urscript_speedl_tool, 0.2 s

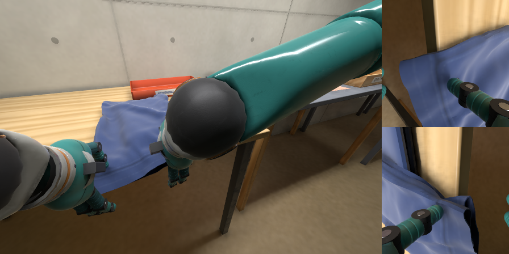R -57 233 264, -30 72 63, 32 69 -65, 70, tips 0 -11 145, 12 76 146, -12 76 146. L -183 234 206, -17 72 67, -17 -69 70, 70, tips 0 10 146, 12 -76 146, -12 -76 146. Base. Head -20 32. Camera 263, 0 53 85, 100 0 0

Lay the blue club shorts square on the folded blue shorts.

speedl(in_tool([0.007, 0.002, 0.026, 0.00, 0.00, 0.00]), a=5) # right
rq_move(114) # right
set_thumb([0.000, 0.000, 0.000]) # right
set_index([0.000, 0.000, 0.000]) # right
set_middle([0.000, 0.000, 0.000]) # right
speedl(in_tool([-0.003, -0.005, 0.019, 0.00, 0.00, 0.00]), a=5) # left
rq_move(115) # left
set_thumb([0.000, 0.000, 0.000]) # left
set_index([0.000, 0.000, 0.000]) # left
set_middle([0.000, 0.000, 0.000]) # left
set_base([0.000, 0.000, 0.00])
set_head([0.00, 0.00])
